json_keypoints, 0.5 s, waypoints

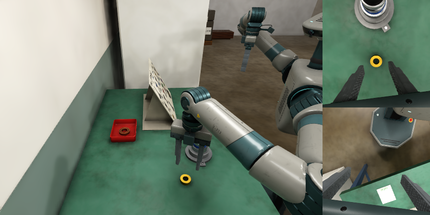R 338 -155 273, 0 0 -100, 0 100 0, 128. L 436 514 94, 0 0 -100, -100 -8 0, 62. Base. Camera 321 998 616, 36 -78 -51, -90 -43 1
{"right": {"points": [338.6, -155.0, 393.1, 338.4, -229.2, 273.2, 338.4, -81.2, 272.9]}, "left": {"points": [435.8, 514.3, 213.6, 395.0, 510.7, 93.7, 476.4, 517.5, 93.6]}, "base": [0.0, 0.0, 0.000]}

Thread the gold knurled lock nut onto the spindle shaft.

{"right": {"points": [338.7, -155.0, 393.0, 338.5, -229.2, 273.2, 338.5, -81.2, 272.8]}, "left": {"points": [435.6, 517.5, 134.8, 395.4, 514.6, 14.7, 476.8, 520.6, 15.0]}, "base": [-0.2, 0.0, 0.000]}
